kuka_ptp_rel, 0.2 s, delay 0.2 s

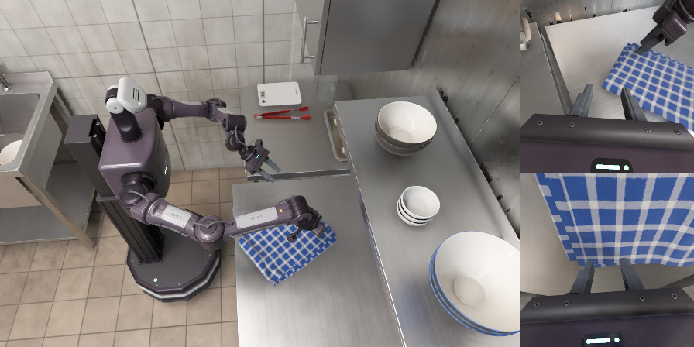R joints 94 34 -86 47 -74 9 64, 711 -272 906, 33 27 -91, -64 76 0, 41. L joints 63 21 -53 108 -68 -53 -71, 571 -63 984, 72 -41 -56, -50 -87 0, 44. Torso joints 618. Camera 463 -913 2172, 3 59 -81, 100 -8 -2

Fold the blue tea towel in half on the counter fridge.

R: PTP_REL {A1 -2.27, A2 0.48, A3 0.31, A4 0.84, A5 1.96, A6 -0.70, A7 0.02}
L: PTP_REL {A1 0.01, A2 -0.03, A3 -0.01, A4 -0.06, A5 0.03, A6 0.01, A7 -0.04}
